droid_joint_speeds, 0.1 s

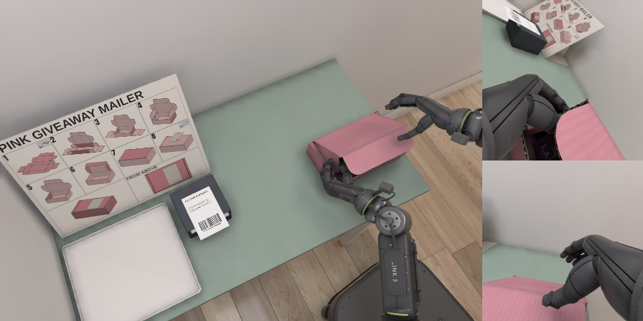R joints 32 33 -49 132 5 -79 92, 491 -48 987, 37 51 -78, 92 -32 22, 64, tips 12 1 105, 18 78 106, 4 78 105, -10 78 102, -24 79 90. L joints -2 12 -32 111 -48 -51 152, 520 91 883, 85 -50 -18, -46 -86 22, 0, tips 9 -33 103, 15 -43 104, 2 -48 107, -11 -48 103, -17 -41 91. Torso joints 732. Base. Camera 333 494 1738, 34 -23 -91, -57 -82 0

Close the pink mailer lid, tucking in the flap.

[0.47, -0.14, -0.49, -0.36, 0.22, -0.01, -0.30, 0.21, 0.000, 0.000, 0.000, 0.000, 0.000, 0.000, 0.000, 0.000, 0.000, 0.000, 0.000, 0.000, 0.000, 0.000, 0.000, 0.00, 0.00, 0.00, 0.01, 0.00, -0.01, -0.01, 1.00, 0.000, 0.000, 0.000, 0.000, 0.000, 0.000, 0.000, 0.000, 0.000, 0.000, 0.000, 0.000, 0.000, 0.000, 0.000, -0.002, 0.000, 0.000, 0.00]
